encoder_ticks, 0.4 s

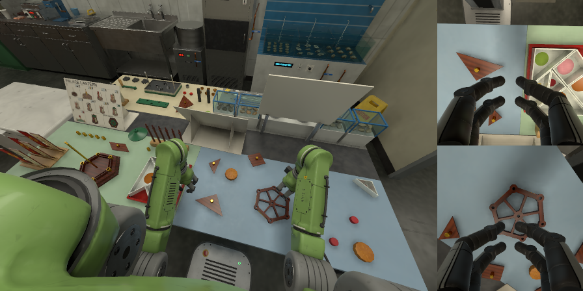R joints 2 -33 76 70 119 149 -19, 423 -208 1001, 0 0 -100, -72 69 0, 14, tips 18 -15 147, 18 15 146, -18 15 146, -18 -15 146. L joints 5 -55 78 94 112 157 17, 332 220 1020, 1 0 -100, 0 100 0, 16, tips 19 16 147, 18 -16 146, -18 -16 146, -18 16 147. Torso joints 819. Base. Camera 104 18 1658, 59 15 -79, 24 -97 0
2068,1667,2917,2847,3401,3742,1832,14,18,-15,147,18,15,146,-18,15,146,-18,-15,146,2107,1427,2931,3112,3322,3838,2238,16,19,16,147,18,-16,146,-18,-16,146,-18,16,147,819,0,0,2048

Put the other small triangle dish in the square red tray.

2068,1667,2917,2847,3401,3742,1831,14,18,-15,147,18,14,146,-18,15,146,-18,-14,146,2107,1427,2931,3112,3322,3838,2238,16,19,16,146,18,-16,147,-18,-16,146,-18,17,146,819,3,-118,2049
